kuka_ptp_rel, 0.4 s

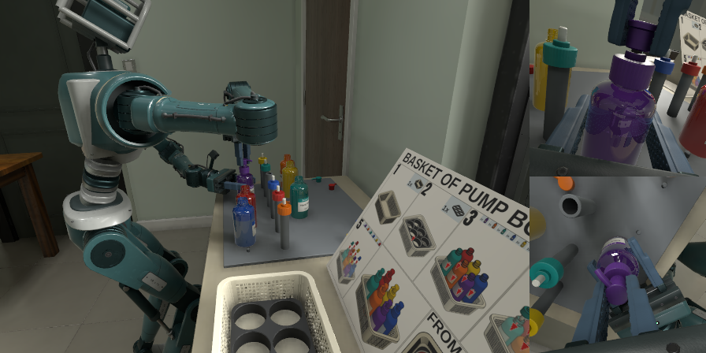R joints 84 61 -78 132 -88 97 147, 335 -219 970, 0 0 -100, -97 -22 0, 19. L joints 41 8 -95 100 -52 -37 -88, 339 -227 895, 51 -86 0, -86 -51 0, 53. Torso joints 379. Base. Camera -114 -1010 1241, 52 78 -34, 82 -57 -4

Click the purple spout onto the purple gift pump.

R: PTP_REL {A1 0.20, A2 0.03, A3 0.22, A4 0.00, A5 0.34, A6 0.23, A7 0.00}
R: GRIP(0.1)
L: PTP_REL {A1 -0.03, A2 0.00, A3 0.01, A4 -0.05, A5 -0.07, A6 0.04, A7 0.06}
L: GRIP(43.1)
